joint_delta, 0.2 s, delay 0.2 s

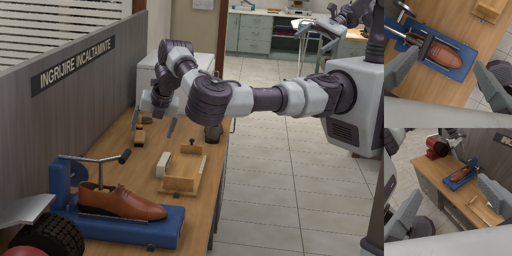R joints 82 56 -27 122 -64 42 -99, 382 -99 618, -2 93 -38, 94 14 30, 104. L joints 102 86 -83 106 -81 1 -103, 474 491 361, 46 -9 -88, -51 -84 -18, 104. Torso joints 842. Camera -773 1326 888, 74 -59 -32, -61 -79 6

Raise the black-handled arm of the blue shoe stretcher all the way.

R503498500500499500503500 L647387227422489380421500 T498
